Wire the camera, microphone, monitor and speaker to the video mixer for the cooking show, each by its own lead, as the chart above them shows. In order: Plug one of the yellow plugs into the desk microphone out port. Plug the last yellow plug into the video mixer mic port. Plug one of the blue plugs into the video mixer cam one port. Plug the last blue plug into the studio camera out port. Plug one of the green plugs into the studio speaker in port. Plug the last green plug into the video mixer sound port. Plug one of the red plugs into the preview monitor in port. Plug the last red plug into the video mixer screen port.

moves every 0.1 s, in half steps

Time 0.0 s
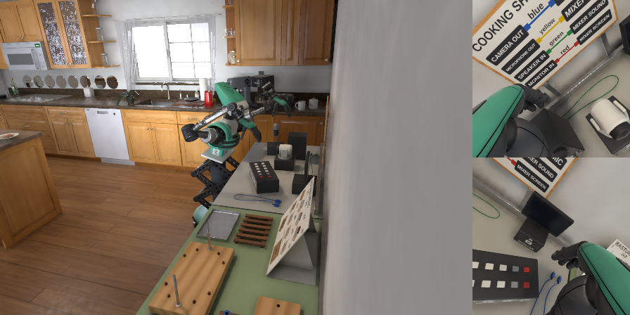C522 R513642676500600500593500464096t515488623i521606624m504606625r487607622l472604602e419637697 L571631764500600500407500536096t515512623i521394624m504394625r487393622l472396602e560632842

hold
R499492501e503504494 L499492501
R496478502e505502486 L496478502e493480502
R496460502499500499500e508492480 L493458502499500499500e489464500
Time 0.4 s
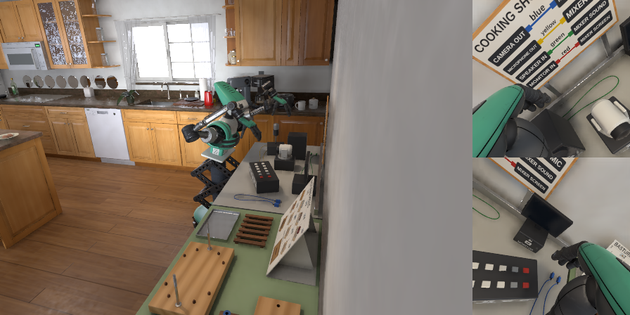C522 R513639676500600500593500464096t515488623i521606624m504606625r487607622l472604602e420637696 L571628764500600500407500536096t515512623i521394624m504394625r487393622l472396602e560631842

R494446503e508476483 L493444502e484456499
R496440502e511464486 L494440503e483456492
R500446500500500500500e507458493 L499448501e484460493
R503458500e501460496 L503460500e487464496
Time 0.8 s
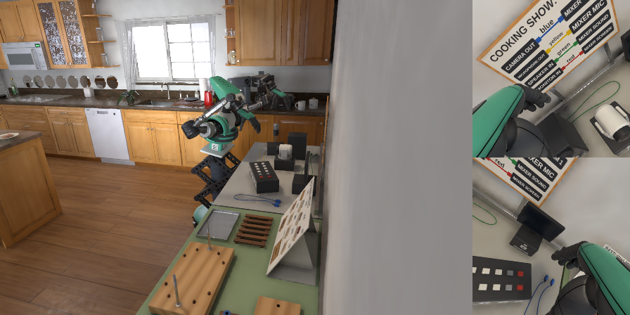C522 R512628676501600499593499464096t515488623i521606624m504606625r487607622l472604602e421630693 L570616765500600499407501536096t515512623i521394624m504394625r487393622l472396602e556621841

R503464500e497460497 L504466498e489468497
R503460500e496454499 L503460500e489464497
R501456499e496448502 L503456500e487462496
R501462499e497454500 L503462500e490468496
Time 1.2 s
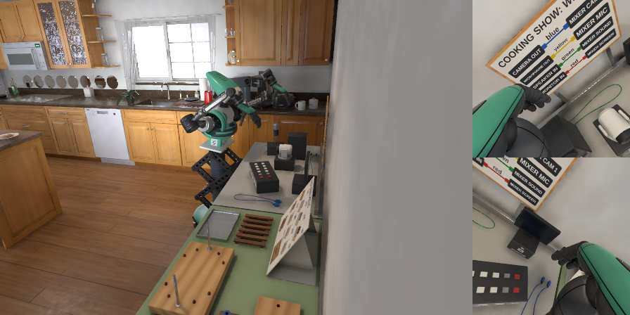C522 R513620676501600499593499464096t515488623i521606624m504606625r487607622l472604602e421620693 L570608765500600500407501536096t515512623i521394624m504394625r487393622l472396602e554614840

R503476500501500501500e498468496 L504478498e493476499
R506492500e503486494 L504494498501500501500
hold
hold
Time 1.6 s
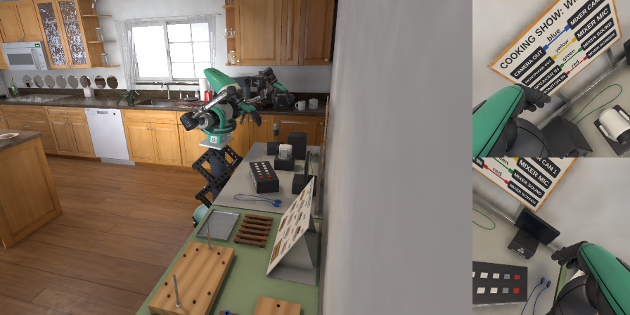C522 R513618676500600500593500464096t515488623i521606624m504606625r487607622l472604602e421616692 L571607764500600500407499536096t515512623i521394624m504394625r487393622l472396602e553611840

hold
hold
hold
Li499500500m500508500r500502501
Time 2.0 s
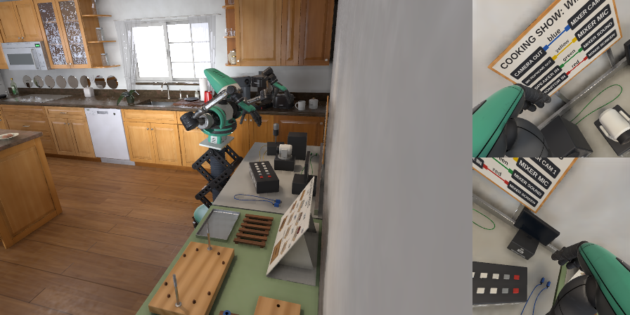C522 R513618676500600500593500464096t515488623i521606624m504606625r487607622l472604602e421616692 L571607764500600500407500536096t515512623i521394624m504394625r487393622l472396602e553611840

Li497500500m500530494r500525500l501510505
Li495500500m501552474r501555484l504540505
Lm502549454r502558458l507561483
Li497500500m502527459r502535448l506549456
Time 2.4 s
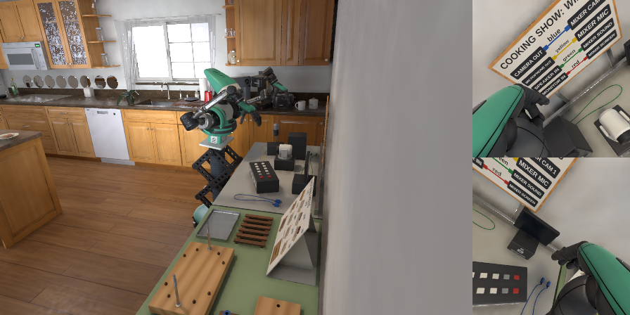C522 R513618676500600500593500464096t515488623i521606624m504606625r487607622l472604602e421616692 L571607764500600500407500536073t515512623i516396624m505453588r489456591l477452596e553611840

Lm501508477r501510464l503521458
Ll500503478
Ll500499492
L499504499t500497501i500507502l500499496
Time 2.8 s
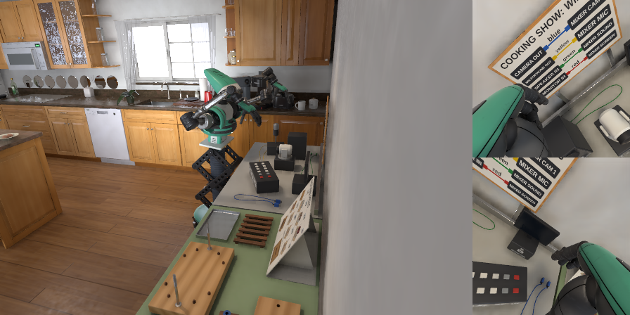C522 R513618676500600500593500464096t515488623i521606624m504606625r487607622l472604602e421616692 L571607764500600500407500536071t515512623i515395624m506456575r490460567l478461561e553611840

L489522497497500500500t500492501i500513501e506504514
L479546494493498502500t500489501i500515498e511504529
L467570491492496503500t500488500i500511494e514508543
L459590488490496505500t500490496i500510486e513506545
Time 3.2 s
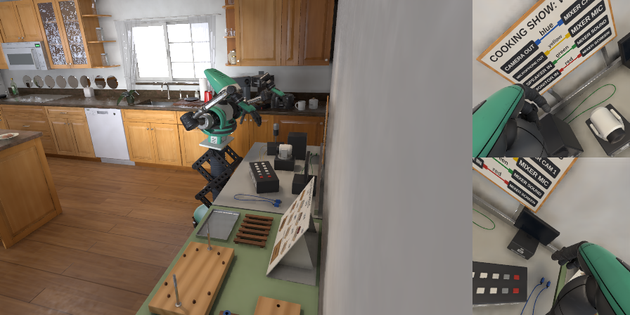C522 R513618676500600500593500464096t515488623i521606624m504606625r487607622l472604602e421616693 L566618762499600496406500534048t515498624i515414621m506456574r490460567l478461560e555612845

L453606489487496505500t500489490i501511485e511504549
L450618489487496505500t500488484i501508490e514520541
R500500500 L449620490489498506500t501490486e513538521
L447622489492498506500t500495497i501503499r500500499l501500499
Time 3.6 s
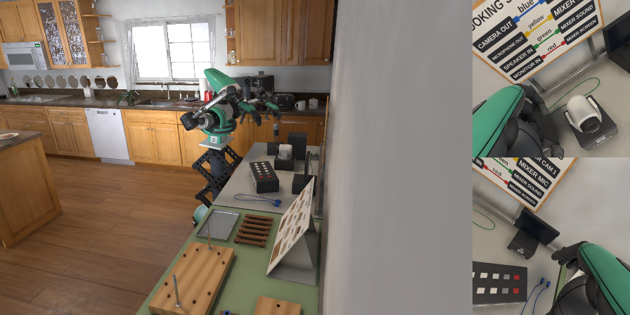C522 R513618676500600500593500464096t515488623i521606624m504606625r487607622l472604602e421616692 L556642760496599487405500532028t516484608i516424608m506456574r490460566l478461560e557616853

L449620490490496505500t500490499i502511496m500500497r500500497l501500497
L449620493490496505500t500498498i500500499m501500500r501500500l501500500
L452618493489496503500t500496497i500503499m500500499r501500500l500500499
L452620493489496503500t500503498i499494502m500500501r500500501l500500501e504558493
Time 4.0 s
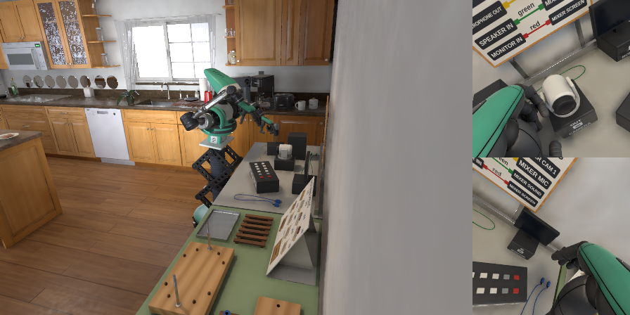C522 R513618676500600500593500464096t515488623i521606624m504606625r487607622l472604602e421616692 L545667757494598480404500529021t516478607i517429606m506456573r491460565l479461559e559629852

L455622493487496505500e501558493
L457624493487496505500m500500501e498570493
L459624494487496505500i500499500e493584493
L462624494489496503500e488580492
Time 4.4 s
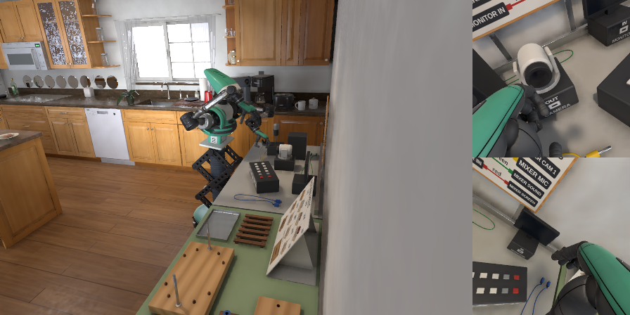C522 R513618676500600500593500464096t515488623i521606624m504606625r487607622l472604602e421616693 L537693756492596472403500526025t516481606i516425607m506456574r490460566l479461559e559643850

L469618495490498502500e487568493
L480606498492498500500e487556496
L489586500e489544500
L496562502e492530500
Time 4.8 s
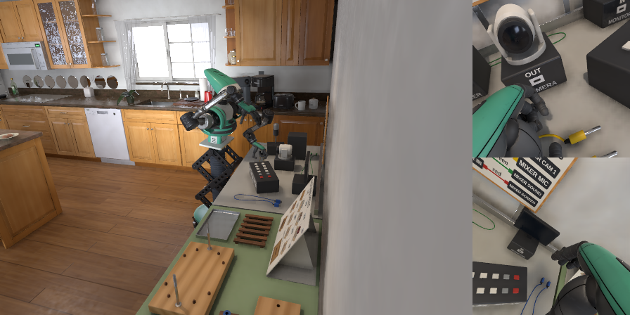C522 R513618676500600500593500464096t515488623i521606624m504606625r487607622l472604602e421616693 L533713755492594467403500525026t516481606i516425607m506456574r490460566l479461559e556655849

L499532501e496514502
hold
hold
hold
L498504484
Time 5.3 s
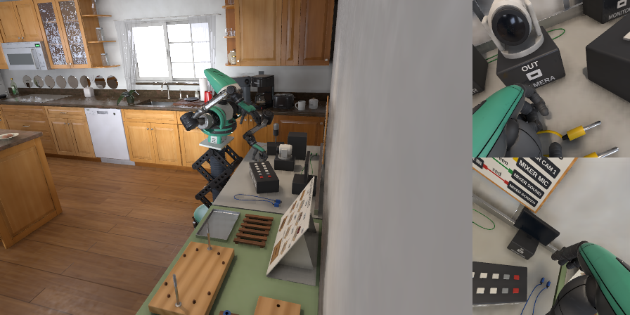C522 R513618676500600500593500464096t515488623i521606624m504606625r487607622l472604602e421616693 L532716755492594467403500525026t516481606i516425607m506456574r490460566l479461559e556657849

L495512470499502501500
L492522465
L493528469
L495528482
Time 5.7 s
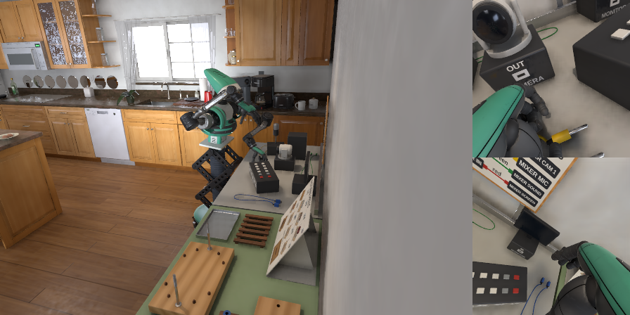C522 R513618676500600500593500464096t515488623i521606624m504606625r487607622l472604602e421616693 L531720749491594467403500526026t516481606i516425607m506456574r490460566l479461559e554660844

L498524493e495506490
L500514500500502500500
hold
hold
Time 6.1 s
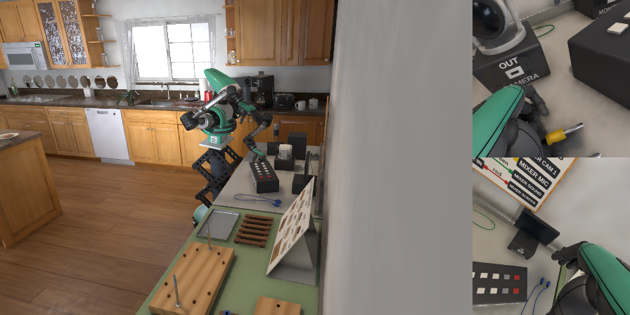C522 R513618676500600500593500464096t515488623i521606624m504606625r487607622l472604602e421616693 L531722748490594467404499527026t518482606i516425607m506456574r490460566l479461559e553660843

hold
L497494500
L497482500t498499500
L499480499
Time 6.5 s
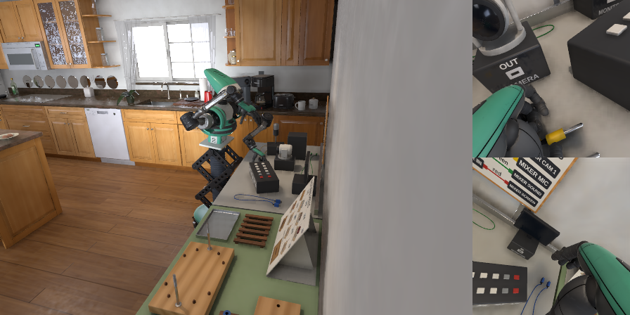C522 R513618676500600500593500464096t515488623i521606624m504606625r487607622l472604602e421616693 L531720748490594467404499527026t516481606i516425607m506456574r490460566l479461559e554660843

hold
hold
Lt501500500
hold
hold
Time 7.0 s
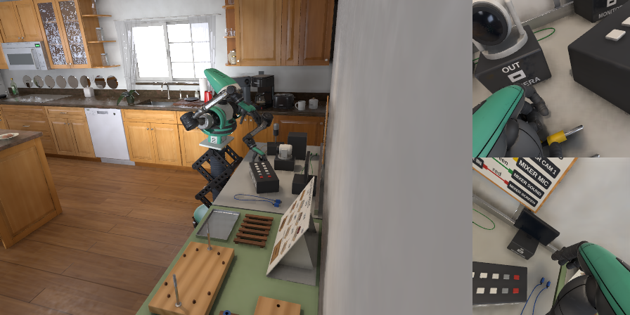C522 R513618676500600500593500464096t515488623i521606624m504606625r487607622l472604602e421616693 L531719748491594467404500527025t516481606i516425607m506456574r490460566l479461559e554660843

L502474504
L505448513
L508444529e518470528
L508462544e517474538
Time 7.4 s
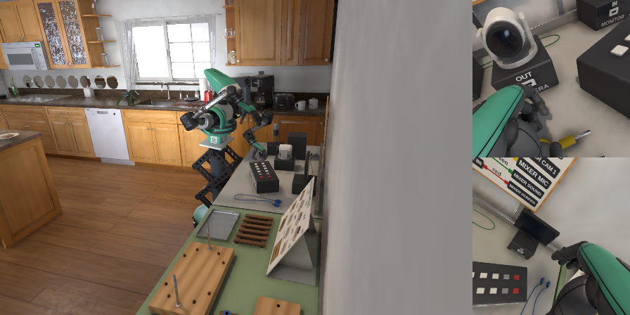C522 R513618676500600500593500464096t515488623i521606624m504606625r487607622l472604602e421616693 L532711752491594467404500527025t517481606i516425607m506456574r490460566l479461559e556656846

L507506534e506496528
L503540514e496516510
L499542501
hold
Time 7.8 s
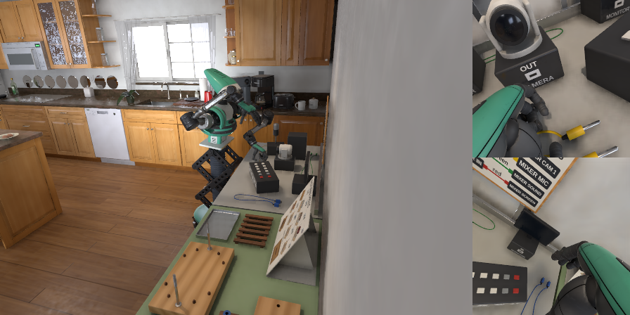C522 R513618676500600500593500464096t515488623i521606624m504606625r487607622l472604602e421617693 L532716755491594467404500527025t517481606i516425607m506456574r490460566l479461559e556657850

hold
hold
hold
hold
L497504486500498500500
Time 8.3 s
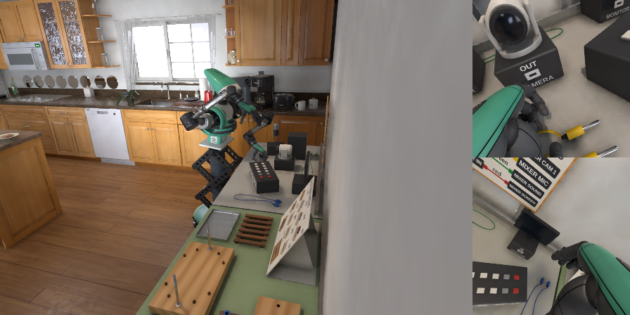C522 R513618676500600500593500464096t515488623i521606624m504606625r487607622l472604602e421616693 L532716755491594467404500527025t517481606i516425607m506456574r490460566l479461559e556657850

L495510473
L493520469
L492526473
L495528485
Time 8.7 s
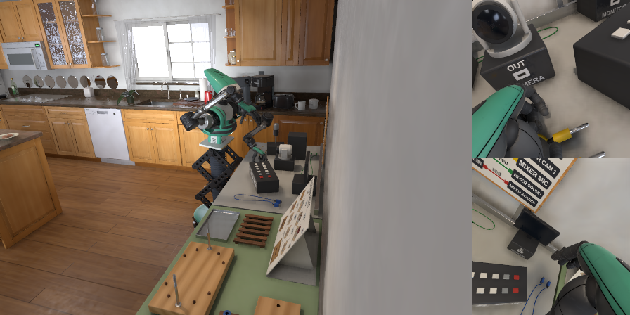C522 R513618676500600500593500464096t515488623i521606624m504606625r487607622l472604602e421616693 L531720749491594467403500526025t517481606i516425607m506456574r490460566l479461559e554660845

L500524494
L500514500e498500496
hold
L500510500t498501500
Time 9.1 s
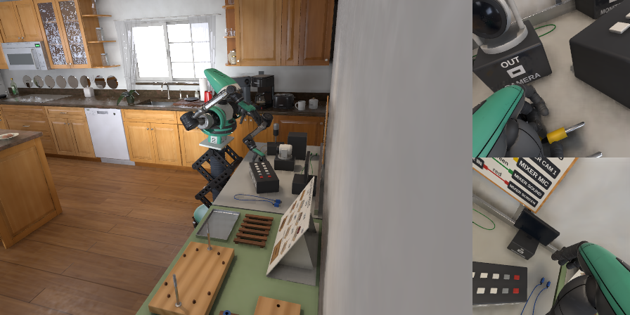C522 R513618676500600500593500464096t515488623i521606624m504606625r487607622l472604602e421616693 L531722749490594467403499526025t518481606i516425607m506456574r490460566l479461559e553661844

hold
hold
hold
L499494501
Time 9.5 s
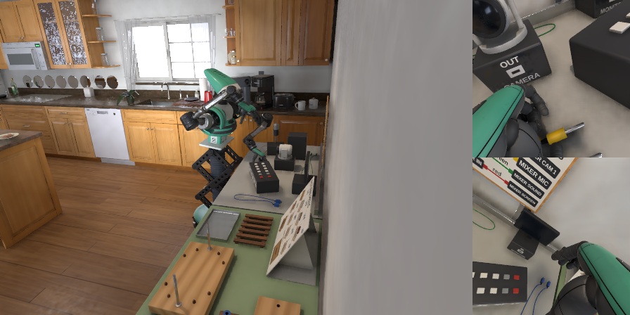C522 R513618676500600500593500464096t515488623i521606624m504606625r487607622l472604602e421616693 L531722748490594467403499526026t517482606i516425607m506456574r490460566l479461559e553661844

L499482501
L500482500t499499500
L500490500
hold
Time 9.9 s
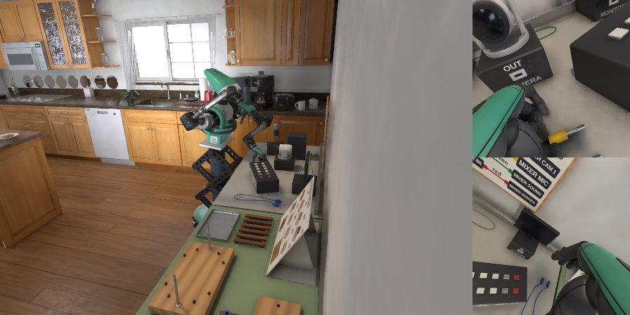C522 R513618676500600500593500464096t515488623i521606624m504606625r487607622l472604602e421616693 L531719748491594467403500526026t516481606i516425607m506456574r490460566l479461559e554660844

hold
hold
L494506500500502500500t501498500i500503500
L492510500500504500500t501496500i500505500
L497512500t501496500
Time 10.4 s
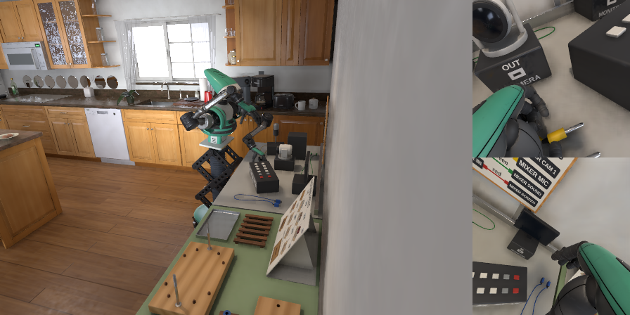C522 R513618676500600500593500464096t515488623i521606624m504606625r487607622l472604602e421616693 L530720748491594467404500527022t516479606i517428607m506456574r490460566l479461559e554660844

L504510498500502500500i501505500
L510510498
L513508498t500497500
L508508500t500501500
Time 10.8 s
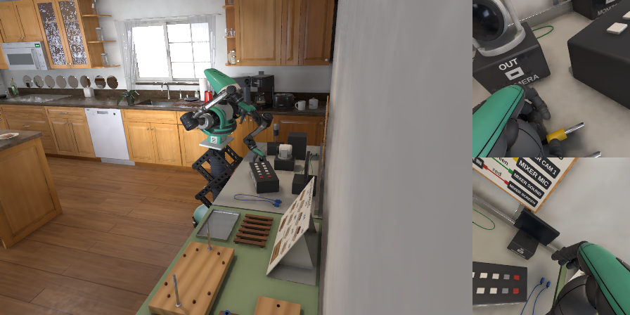C522 R513618676500600500593500464096t515488623i521606624m504606625r487607622l472604602e421616693 L532722748490594467404500528017t518477606i518432607m506456574r490460566l479461559e554661844

Lt499496499i500505499m500500499r500500499l500500499
Lt500491497i501510496m500500497r500500497l500500497
Lt500487496i502512495m500500497l501500497
Lt499501502i499495502m500500502r500500502l501500502
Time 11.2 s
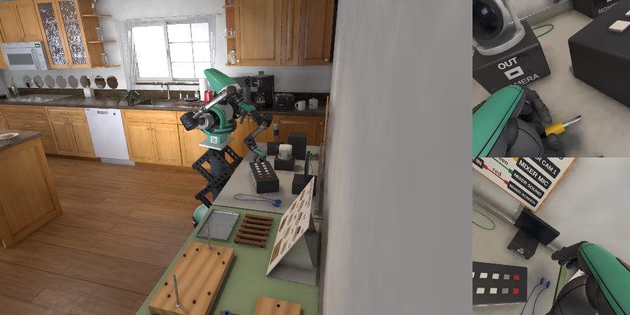C522 R513618676500600500593500464096t515488623i521606624m504606625r487607622l472604602e421617693 L532723748490594467404499528004t518468604i519442604m506456571r490460563l479461557e553661844

Lt499506503m500500502r500500502l500500502
Li499491503m500500502r500500502l500500502
Lt500503500
L501500499i500499500
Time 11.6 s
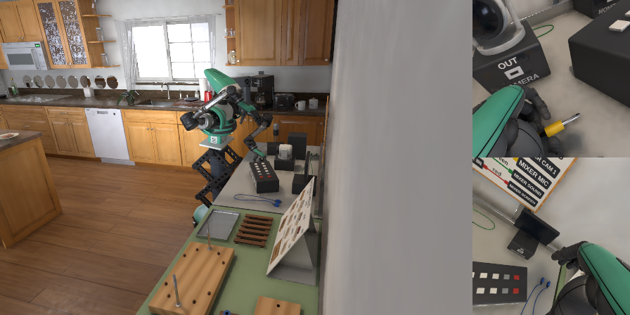C522 R513618676500600500593500464096t515488623i521606624m504606625r487607622l472604602e421616693 L532723748490594467404500528014t517474606i517432608m506457574r490460566l479461559e553661844

L506498497
L511498497
L513500498
L508502500
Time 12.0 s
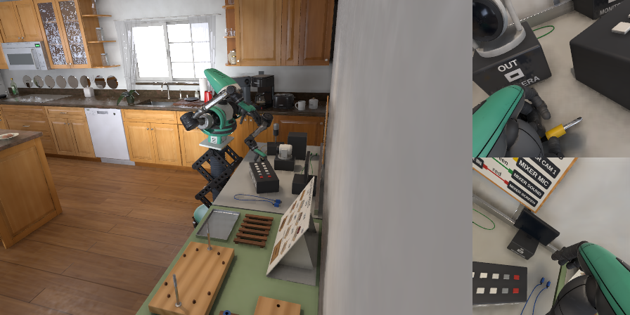C522 R513618676500600500593500464096t515488623i521606624m504606625r487607622l472604602e421616693 L534723747490594467404500528015t517474606i517432608m506457574r490460566l479461559e554661845

L504502498
L501502499
L500502500
hold
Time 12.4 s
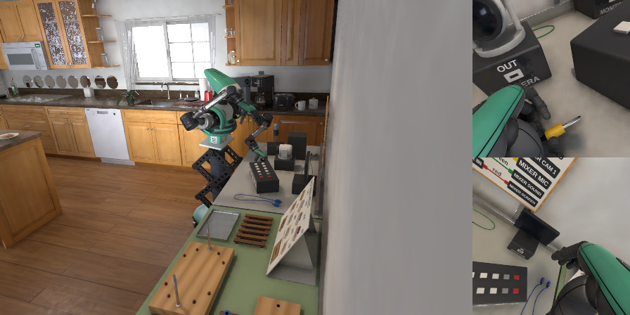C522 R513618676500600500593500464096t515488623i521606624m504606625r487607622l472604602e421616693 L535723747490594467404500528015t517474606i517432608m506457574r490460566l479461559e554661845

hold
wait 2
L500500500
L500502500
L500504500
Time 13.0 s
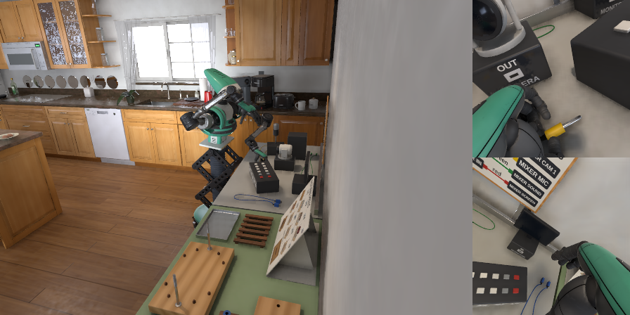C522 R513618676500600500593500464096t515488623i521606624m504606625r487607622l472604602e421616693 L535723747490594467404500528015t517474606i517432608m506457574r490460566l479461559e553661845

hold
hold
Lt500499500i500502500
Lt500495500i500505500
L500502500
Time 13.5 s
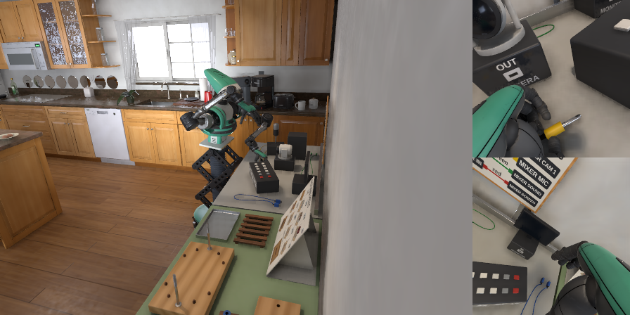C522 R513618676500600500593500464096t515488623i521606624m504606625r487607622l472604602e421616693 L535724747490594467404500528013t517473606i517434608m506457574r490460566l479461559e553661845

Li501505500
Li501505500
Lt500498500i500505500
Lt500498500i500505500
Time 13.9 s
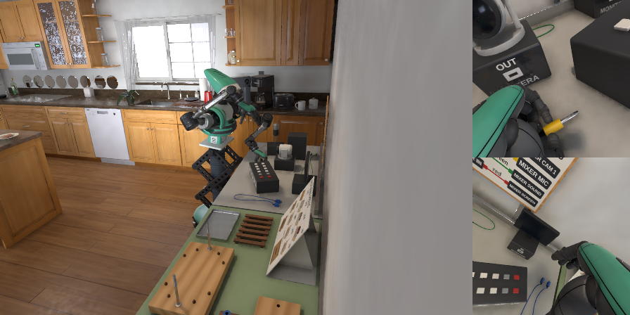C522 R513618676500600500593500464096t515488623i521606624m504606625r487607622l472604602e421616693 L535724747490594467404500528006t517469606i518440608m506457574r490460566l479461559e553661845

L500502500t500497500i500505500
Lt501500500i500501500
Lt501498499i501502498m500500498r500499498l500500499
Lt500497498m500500497r500500497l501500497
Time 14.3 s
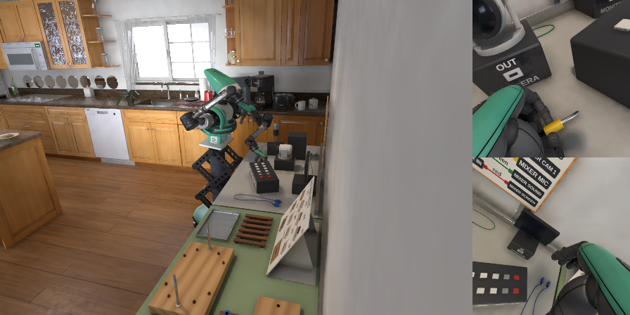C522 R513618676500600500593500464096t515488623i521606624m504606625r487607622l472604602e421616693 L535724747490594467404500528004t518468606i519442608m506457573r490460565l479461559e553661845

Lt500496499i501504499m500500497r500500497
Li500504499m500500497r500500497l501500497
Lm500500497r500500497
Lm500500497r500500497l500500498
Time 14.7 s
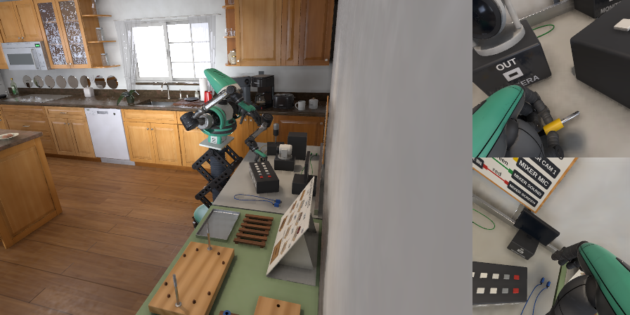C522 R513618676500600500593500464096t515488623i521606624m504606625r487607622l472604602e421616693 L535724747490594467404500528002t518467606i518442608m506456569r490460561l479461555e553661845

Lt500497498i501505498m500500497l500499498
L500496500t501492496i502509495r500499498
L501490501t501487493i503513492m500499498l500499499
L500482500i503513492m500499498r500499498l500499498
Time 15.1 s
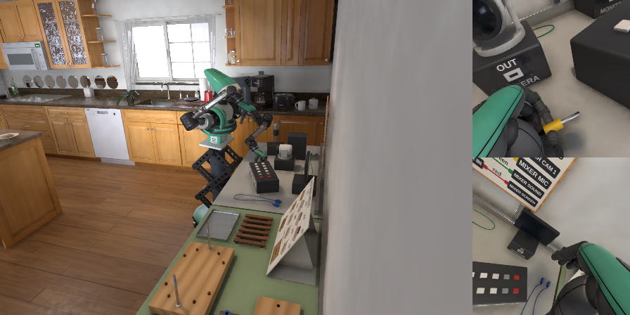C522 R513618676500600500593500464096t515488623i521606624m504606625r487607622l472604602e421616693 L535723747490594467404500528001t518466605i518443607m507456566r490459559l479460553e554661845

L500476500t501492496i502509495m500499497
L500470500t500496498i501506497r499499498
L501466499l500499499
L500476500r500499499
